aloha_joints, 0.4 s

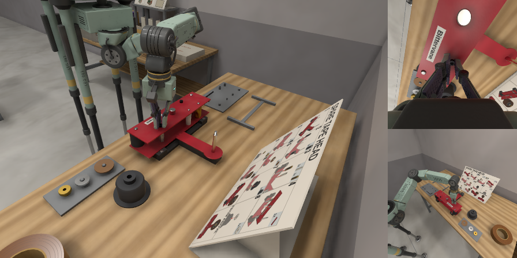R joints -40 115 84 98 64 92 -7, 707 -116 110, 0 -1 -100, 80 61 -1, 9. Torso joints 571. Base. Camera 1178 -444 522, -56 56 -61, 68 73 5
[-0.694, 2.010, 1.465, 1.702, 1.117, 1.599, -0.121, 0.07, 0.571, 0.000, 0.000, 0.000]

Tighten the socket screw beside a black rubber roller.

[-0.687, 1.975, 1.437, 1.698, 1.145, 1.633, 0.135, 0.00, 0.571, 0.000, 0.000, 0.000]
